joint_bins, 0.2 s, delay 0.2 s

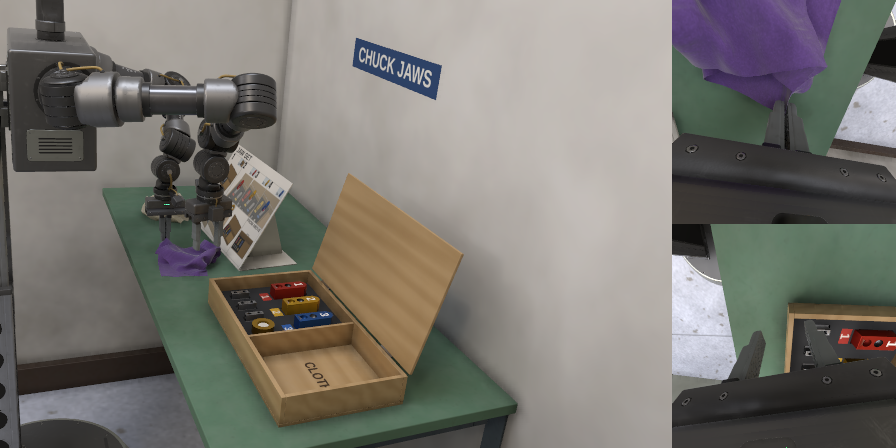R joints 98 22 -126 124 -57 -11 -99, 399 -179 170, 0 1 -100, 96 28 0, 50. L joints 75 23 -121 115 -55 -27 -95, 361 153 52, 1 -9 -100, -100 1 -1, 2. Torso joints 923. Base. Camera -34 -1774 880, 42 84 -35, 91 -40 12

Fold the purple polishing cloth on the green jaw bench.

128 128 128 128 128 128 128 115 129 144 129 134 136 130 115 10 128 128 128 128
